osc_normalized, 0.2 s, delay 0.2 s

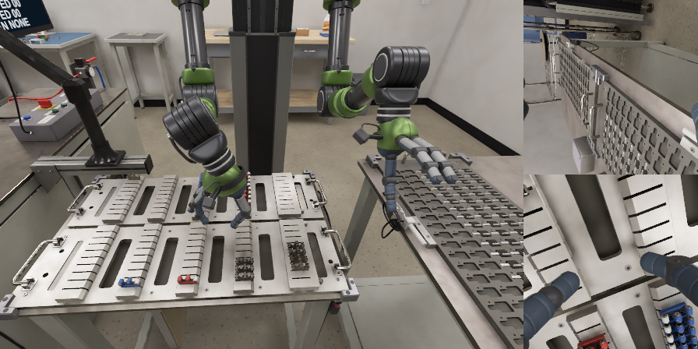R 586 -134 81, 0 -16 -99, -24 -96 16, 69, tips 0 -34 146, 12 31 147, -12 74 147. L 671 221 223, 88 0 -47, -47 0 -88, 126, tips 0 75 145, 12 -74 147, -12 -74 147. Base. Camera 987 -71 512, -79 6 -61, 6 100 2

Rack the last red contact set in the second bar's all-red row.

[0.206, -0.108, -0.001, 0.008, -0.001, 0.007, -0.10, 0.000, 0.000, 0.000, 0.000, 0.000, 0.000, 0.000, 0.000, 0.000, 0.000, 0.000, 0.000, 0.000, 0.000, 0.000, -1.00, 0.000, 0.000, 0.000, 0.000, 0.000, 0.000, 0.000, 0.000, 0.000, 0.000, 0.000, 0.000]
